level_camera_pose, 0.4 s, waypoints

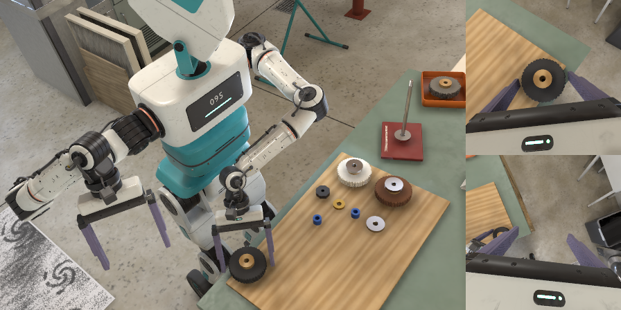R -345 827 520, 11 94 -32, -95 0 -32, 128. L -135 1132 641, 3 86 -50, -100 0 -6, 128. Camera 1166, -11 72 68, 99 15 0
R414707380511594468405500468128 L466783410503586450400500494128

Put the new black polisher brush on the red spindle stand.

L466783410503586450400500494120
